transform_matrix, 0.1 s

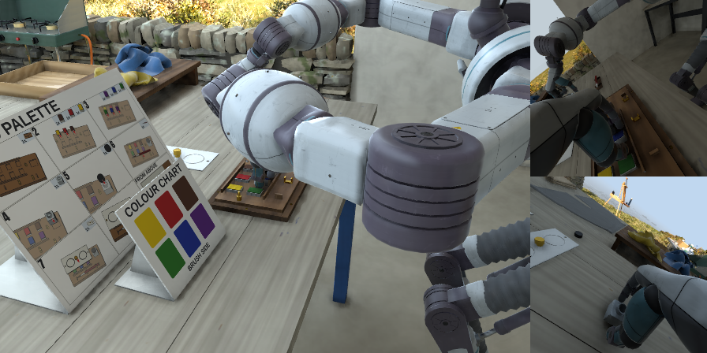R 803 -115 33, 0 0 -100, 100 1 0, 37, tips 22 19 153, 22 97 155, 8 54 93. L 597 241 39, 0 0 -100, 2 100 0, 29, tips 22 -32 153, 30 -83 154, 5 -80 155. Base. Camera 315 1128 540, 26 -84 -48, -95 -30 -1
right matrix: -0.012 1.000 -0.003 0.803 1.000 0.012 -0.003 -0.115 -0.003 -0.003 -1.000 0.033; gripper: 0.037; thumb: 0.022 0.019 0.153; index: 0.022 0.097 0.155; middle: 0.008 0.054 0.093
left matrix: -1.000 0.025 0.004 0.597 0.025 1.000 0.002 0.241 -0.004 0.002 -1.000 0.039; gripper: 0.029; thumb: 0.022 -0.032 0.153; index: 0.030 -0.083 0.154; middle: 0.005 -0.080 0.155
base: 0.000 0.000 0.000

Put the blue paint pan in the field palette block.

right matrix: -0.011 1.000 -0.003 0.803 1.000 0.011 -0.003 -0.115 -0.003 -0.003 -1.000 0.032; gripper: 0.036; thumb: 0.022 0.018 0.153; middle: 0.008 0.055 0.093
left matrix: -1.000 0.025 0.006 0.597 0.025 0.999 0.039 0.240 -0.005 0.040 -0.999 0.040; gripper: 0.026; thumb: 0.022 -0.036 0.152; index: 0.030 -0.082 0.154; middle: 0.005 -0.080 0.154
